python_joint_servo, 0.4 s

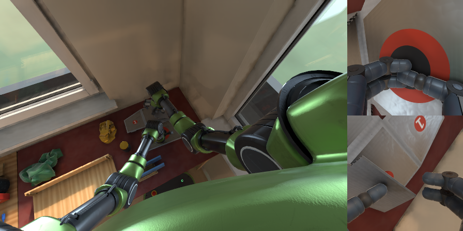R joints -12 20 68 -6 -95 -40, 603 -77 102, 32 40 -86, 53 68 51, 45, tips 0 -32 129, 12 30 130, -12 30 131. L joints -39 12 61 12 -80 22, 458 -90 2, 45 -23 -86, -86 14 -49, 0, tips 0 -1 124, 12 -1 128, -12 -3 126. Torso joints 741. Base. Camera 89 -24 968, 43 -18 -89, -38 -92 0
right.servo_j([-0.207, 0.341, 1.187, -0.108, -1.655, -0.697])
right.gripper.move(0.045)
right.move_thumb(0.000, -0.032, 0.129)
right.move_index(0.012, 0.030, 0.130)
right.move_middle(-0.012, 0.030, 0.131)
left.servo_j([-0.673, 0.214, 1.060, 0.202, -1.392, 0.378])
left.gripper.move(0.000)
left.move_thumb(0.000, -0.001, 0.124)
left.move_index(0.012, -0.001, 0.128)
left.move_middle(-0.012, -0.003, 0.126)
torso.move(0.741)
base.move(0.000, 0.000, 0.000)

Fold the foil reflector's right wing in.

right.servo_j([-0.202, 0.334, 1.203, -0.109, -1.664, -0.702])
right.gripper.move(0.043)
right.move_thumb(0.000, -0.030, 0.129)
right.move_middle(-0.012, 0.030, 0.130)
left.servo_j([-0.677, 0.204, 1.028, 0.196, -1.325, 0.370])
left.move_thumb(0.000, -0.009, 0.118)
left.move_index(0.012, 0.007, 0.123)
left.move_middle(-0.012, 0.008, 0.123)
torso.move(0.740)
